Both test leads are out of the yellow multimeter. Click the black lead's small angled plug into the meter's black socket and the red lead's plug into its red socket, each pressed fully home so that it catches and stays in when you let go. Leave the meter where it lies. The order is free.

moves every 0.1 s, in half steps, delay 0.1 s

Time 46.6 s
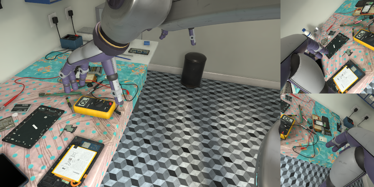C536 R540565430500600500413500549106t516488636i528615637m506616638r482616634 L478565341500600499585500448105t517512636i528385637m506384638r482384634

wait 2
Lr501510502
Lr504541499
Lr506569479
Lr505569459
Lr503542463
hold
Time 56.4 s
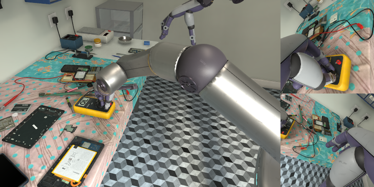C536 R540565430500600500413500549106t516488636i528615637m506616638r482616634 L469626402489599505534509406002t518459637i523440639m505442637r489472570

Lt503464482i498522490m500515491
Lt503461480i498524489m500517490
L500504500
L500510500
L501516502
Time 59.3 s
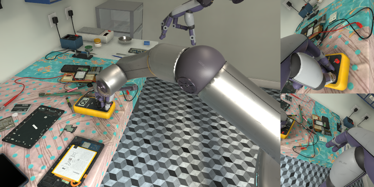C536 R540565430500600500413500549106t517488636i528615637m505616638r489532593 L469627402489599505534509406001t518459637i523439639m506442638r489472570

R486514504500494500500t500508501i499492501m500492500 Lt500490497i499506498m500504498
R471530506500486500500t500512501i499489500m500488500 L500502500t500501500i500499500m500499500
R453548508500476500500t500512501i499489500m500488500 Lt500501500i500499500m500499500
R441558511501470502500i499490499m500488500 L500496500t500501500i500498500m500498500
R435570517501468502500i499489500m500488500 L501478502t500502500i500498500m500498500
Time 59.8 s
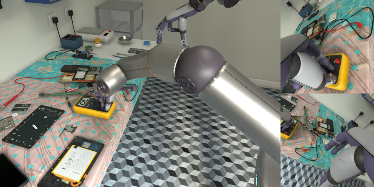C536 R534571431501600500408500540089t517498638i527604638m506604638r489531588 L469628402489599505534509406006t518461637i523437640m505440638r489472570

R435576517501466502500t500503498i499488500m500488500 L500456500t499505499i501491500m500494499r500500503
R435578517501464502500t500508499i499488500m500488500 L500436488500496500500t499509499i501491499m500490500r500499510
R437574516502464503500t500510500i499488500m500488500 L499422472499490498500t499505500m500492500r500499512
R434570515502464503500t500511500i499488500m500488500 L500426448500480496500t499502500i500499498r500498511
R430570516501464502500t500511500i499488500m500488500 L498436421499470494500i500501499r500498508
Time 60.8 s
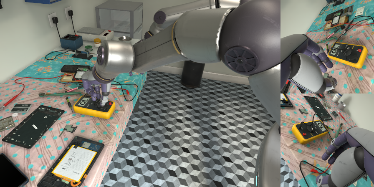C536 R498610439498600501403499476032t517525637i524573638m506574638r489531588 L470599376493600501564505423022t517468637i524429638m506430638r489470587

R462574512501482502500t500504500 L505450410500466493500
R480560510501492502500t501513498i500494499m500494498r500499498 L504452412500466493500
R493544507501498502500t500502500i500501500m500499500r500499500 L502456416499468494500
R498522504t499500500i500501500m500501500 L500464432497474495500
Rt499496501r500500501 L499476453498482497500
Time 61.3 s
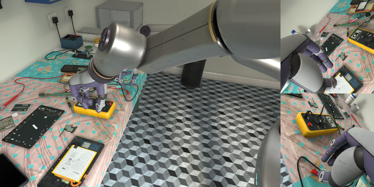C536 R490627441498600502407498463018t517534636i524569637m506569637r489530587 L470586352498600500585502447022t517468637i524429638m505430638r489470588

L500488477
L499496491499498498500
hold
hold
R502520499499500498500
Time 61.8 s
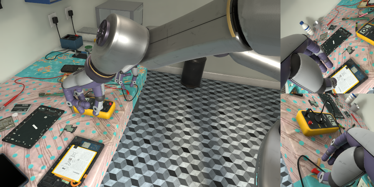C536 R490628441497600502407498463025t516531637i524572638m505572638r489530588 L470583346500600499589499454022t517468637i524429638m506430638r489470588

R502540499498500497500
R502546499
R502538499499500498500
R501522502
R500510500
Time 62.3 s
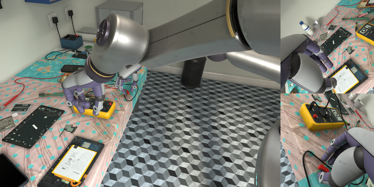C536 R491637441499600501407499463025t516531637i524572638m505572638r489530588 L470583346500600499589499454022t517468637i524429638m505430638r489470588

R500500500
hold
hold
Rt500506500i500496500m500496500
hold
Rt500506500i500495500m500496500
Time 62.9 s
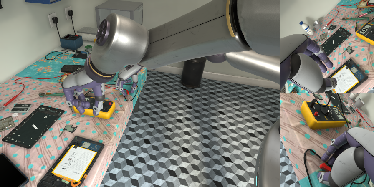C536 R491638441499600501407500463023t516531637i524571638m505572638r489530588 L470583346500600499589499454022t517468637i524429638m505430638r489470588

Rt500505500i500495500m500496500
Rt500504500i500495500m500496500
Rt500504500i500495500m500496500
Rt500505500i500495500m500496500
Rt500503500i500499500m500496500
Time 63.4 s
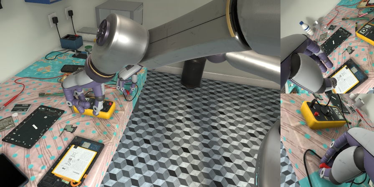C536 R491638441499600501407500463008t517539637i524563638m505565638r489530588 L470583346500600499589499454022t517468637i524429638m506430638r489470588

Rt500500499m500495501
Rt500503499i500498499m500500499
Rt501516495i499491497m500495497r500500498
Rt503530488i499484494m500489493r500499495
Rt505539481i498479491m500482490
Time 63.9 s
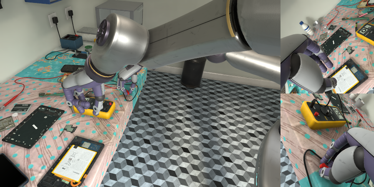C536 R491638441499600501407500463005t517541637i523562638m506562637r489530588 L470583346500600499589499454022t517468637i524429638m506430638r489470588

R500490500t505537481i498478490r500499495
R500470500r500499495
R498446501r500499495
R499424503r500499495
R497410495500502500500r500499495
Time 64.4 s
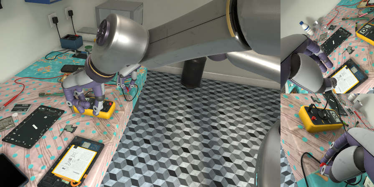C536 R491632441499600501407500463002t517543637i523563638m506560637r489529580 L470583346500600499589499454022t517468637i524429638m505430638r489470588

R490404480500506500500r500499495
R478420462500514500500i498477490r500500495
R464450442498526501500
R453480425498532501500t504535482m500484491r500500497
R451500418499534503500
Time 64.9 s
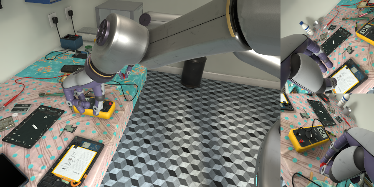C536 R486611434499600500404499473002t517544637i523563638m505560637r489528572 L470583346500600499589499454022t517468637i524429638m505430638r489470588

R452518419499534503500
R455538432501530502500
R463552448501522502500
R478554469501512502500
R492548486501506502500
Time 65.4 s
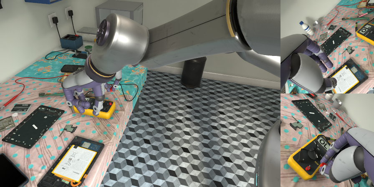C536 R474617415498600500400498501002t517544637i523563638m505560637r489528571 L470583346500600499589499454022t517468637i524429638m505430638r489470588

R497538495
R500526500
hold
hold
hold
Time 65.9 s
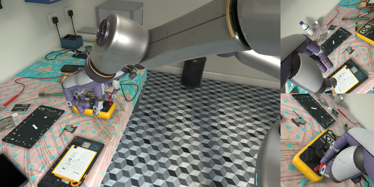C536 R473625413497600501400497503002t517544637i523563638m505560637r489528571 L470583346500600499589499454022t517468637i524429638m505430638r489470588

hold
R502506499498500504500
R505510497495500508500t503535482i498477489
R505510497
R501508497498500504500
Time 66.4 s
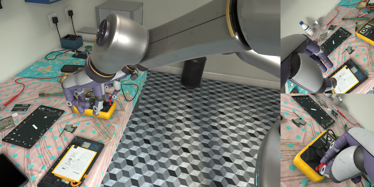C536 R473627413494600499400494504002t517543637i523563638m505560637r489528571 L470583346500600499589499454022t517468637i524429638m506430638r489470588

R499508498
R500510500500500500500
hold
hold
hold
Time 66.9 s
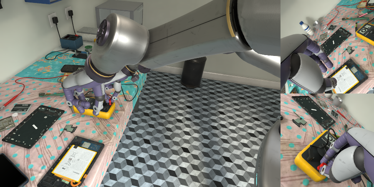C536 R473628412493600498400493504001t517543637i523562638m506560637r489528571 L470583346500600499589499454022t517468637i524429638m505430638r489470588

R500512500
R500516500
R500520500
R500524500
R502528499
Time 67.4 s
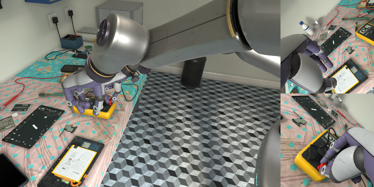C536 R473629413492600498400493504002t517543637i523562638m505560637r489528571 L470583346500600499589499454022t517468637i524429638m506430638r489470588

R502528499
R502526499
R502524499t505537481i498480491
R503516501
R503506501
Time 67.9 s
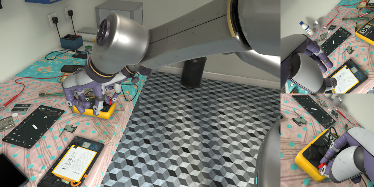C536 R473630412492600498400492504001t517543637i523562638m506560637r489528571 L470583346500600499589499454022t517468637i524429638m505430638r489470588

R502500499
R502498499
R500498500
hold
R500498500
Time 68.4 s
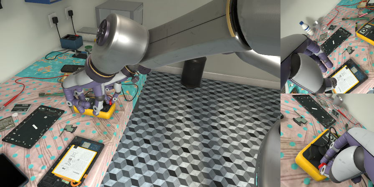C536 R473629412493600498400493504002t517543637i523562638m506560637r489528571 L470583346500600499589499454022t517468637i524429638m505430638r489470588

hold
Rt503528487i499483493m500488493
Rt501510497i500494498m500496498
R500500500t500499500i500501500m500501500
Rt500499500i500501500m500501500
R500496500t500499500i500502500m500502500
R499478498t500498500i500502500m500502500
R500452500t500494500i500505500m500506500r500500503
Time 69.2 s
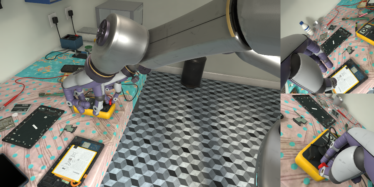C536 R474629412493600498400493504007t517541637i524565639m506562638r489528571 L470583346500600499589499454022t517468637i524429638m506430638r489470588

R511428503t499491499i501506499m500507500r500501510
R525416506t499493499i500504499r500501510
R546412506t499497500r500502510
R565414506r500502508
R574418508r500502506
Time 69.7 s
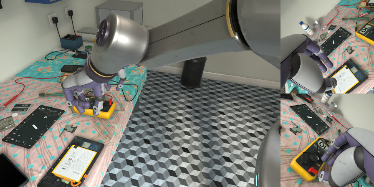C536 R479610413493600499400493504021t516532636i524571638m506570637r489529581 L470583346500600499589499454022t517468637i524429638m505430638r489470588

R569428509r500501504
R554446507
R538464504
R520484502
hold
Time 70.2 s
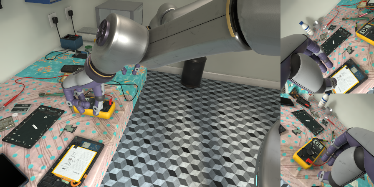C536 R495593415493600499400493504021t516533637i524571638m505570637r489530588 L470583346500600499589499454022t517468637i524429638m505430638r489470588

R500502500
hold
hold
hold
hold
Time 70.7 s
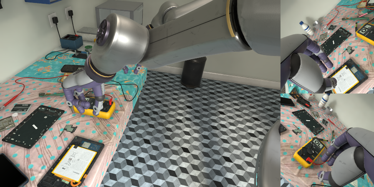C536 R496593415493600499400493504021t516533637i524571638m505570637r489530588 L470583346500600499589499454022t517468637i524429638m506430638r489470588

hold
hold
hold
hold
hold
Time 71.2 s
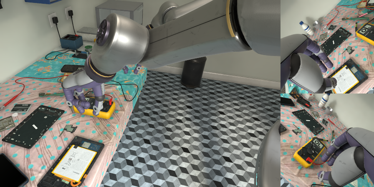C536 R496593415493600499400493504021t516533637i524571638m506570637r489530588 L470583346500600499589499454022t517468637i524429638m506430638r489470588

done
